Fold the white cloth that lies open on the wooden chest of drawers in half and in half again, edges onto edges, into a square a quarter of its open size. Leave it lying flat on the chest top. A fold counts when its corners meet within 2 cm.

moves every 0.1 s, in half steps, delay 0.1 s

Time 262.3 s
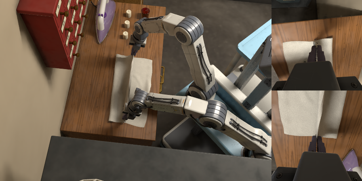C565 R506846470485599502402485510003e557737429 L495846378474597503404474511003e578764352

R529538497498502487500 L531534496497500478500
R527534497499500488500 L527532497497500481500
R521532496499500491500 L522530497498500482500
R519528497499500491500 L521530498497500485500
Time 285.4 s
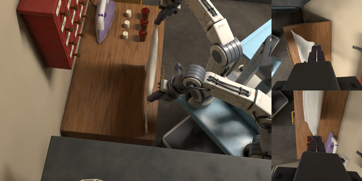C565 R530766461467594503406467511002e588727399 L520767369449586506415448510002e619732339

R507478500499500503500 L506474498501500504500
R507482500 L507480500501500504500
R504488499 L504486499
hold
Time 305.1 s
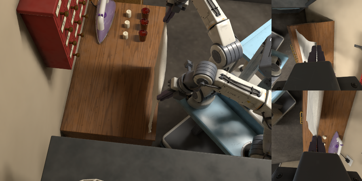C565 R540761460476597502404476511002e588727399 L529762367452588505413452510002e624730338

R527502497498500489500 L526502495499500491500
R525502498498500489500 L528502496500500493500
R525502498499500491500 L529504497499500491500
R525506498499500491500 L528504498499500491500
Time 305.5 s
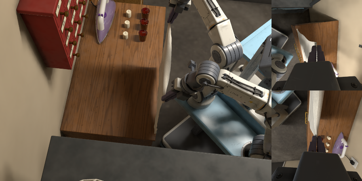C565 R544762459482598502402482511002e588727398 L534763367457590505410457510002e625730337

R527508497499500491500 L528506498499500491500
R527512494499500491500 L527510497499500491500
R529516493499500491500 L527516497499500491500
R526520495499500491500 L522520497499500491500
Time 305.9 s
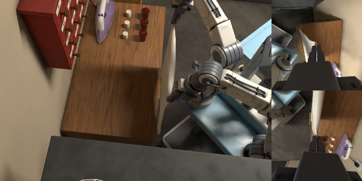C565 R549763458487599501401487511002e588727397 L539764366462592504408461510002e627729337

R521522498499500491500 L519524497
R513528501500500493500 L513528498498500494500
R507532503 L509534499
R503540501501500497500 L503542501499500496500
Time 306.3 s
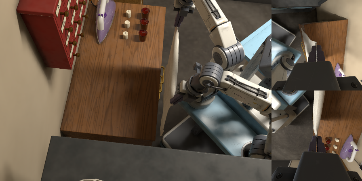C565 R552767458492600501401492511002e589728396 L542768366465594504407465511002e629729336

R502544499501500497500 L501546502
R502546499 L498546501
R498546501 L496544501
R488542501501500502500 L486540500
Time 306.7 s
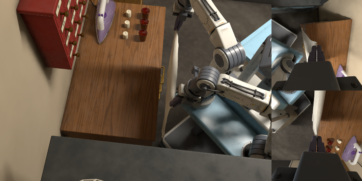C565 R553775458494600501401494511002e590728394 L542775366467594504406467511002e630729336

R475536502501500504500 L475534502499500503500
R462530504500500507500 L462528504501500504500
R454524506501500509500 L455522504500500507500
R448516508501500512500 L448514505501500509500
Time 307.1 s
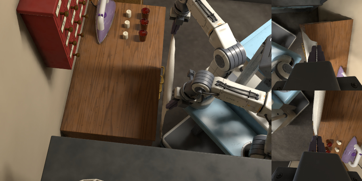C565 R549781458492600501401492511002e590728394 L539782366466594504407466511002e628729336

R445510508502500513500 L444506506502500511500
R440504506502500513500 L441502508502500511500
R436502504502500513500 L438500508501500512500
R434502505503500515500 L435500507502500513500
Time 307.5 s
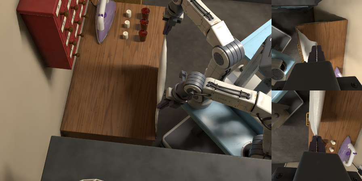C565 R540784460485599502402485511002e589727397 L529783367461592504408461510002e622730338

R437502506501500516500 L435500507502500513500
R438500505503500515500 L432502506503500515500
R437500506502500513500 L432504509502500513500
R433502508502500513500 L432506509503500515500
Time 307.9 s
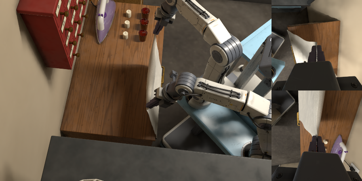C565 R529784460477597503403477511002e587727400 L518784368455589505412454510002e616733340

R432506509502500513500 L433506508501500516500
R432508509502500513500 L435508507501500516500
R433510508501500512500 L436512509502500513500
R433512508501500512500 L438516508501500512500
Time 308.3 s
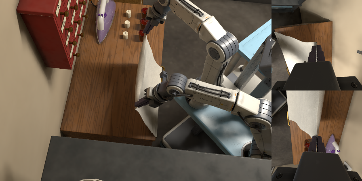C565 R517785462470595504405470511002e584727404 L506785370447585506416447510002e609736342

R437516510501500509500 L441520508502500511500
R442524510502500506500 L445524508502500511500
R448530508502500506500 L448532508501500509500
R450538504 L453540509501500509500
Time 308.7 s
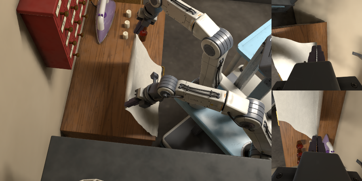C565 R506788463465594504407465511002e579728408 L496788371442581507419442509002e602740344

R455542504501500504500 L457544507500500507500
R457544504501500504500 L460544505500500507500
R461544507 L459546503502500506500
R464542507501500504500 L461544502502500506500
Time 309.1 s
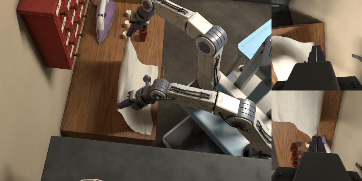C565 R498795464463593504408463510002e575729412 L488795372439579507422438509002e597743345

R464540504 L461542502
R466538503 L463538503501500504500
R468534502499500503500 L465534502501500504500
R471532503501500504500 L468530502501500504500
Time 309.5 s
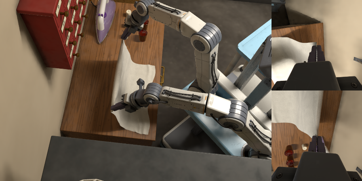C565 R492802465461592504408461510002e571730415 L481803373437577507423436509002e591748346

R472530502 L469528501501500504500
R473530503 L471528503501500504500
R473528503501500502500 L473528503501500504500
R474526505 L476528504501500504500
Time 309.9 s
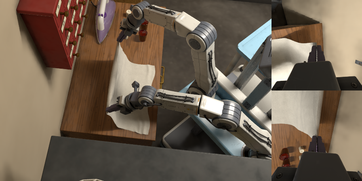C565 R486807465460591504409460510002e567731418 L476808373435576507425435508002e587752347

R476524504501500504500 L478526503
R478522503 L479524502499500503500
R479522502 L479522502499500503500
R482520502 L481522500
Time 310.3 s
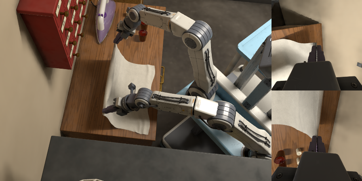C565 R482812466458591504410458510002e563732420 L472813374434574507426433508002e584756348

R481518503 L482520502
R483516504501500502500 L484516501501500502500
R485514503 L486514500
R488512501 L488512501
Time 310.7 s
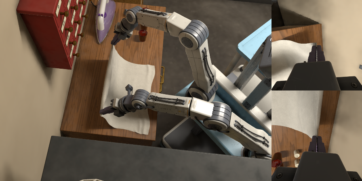C565 R479815466458591504410458510002e561734421 L469816374433574507427433508002e581759348

R490510499 L489512502499500503500
R494508499
hold
hold
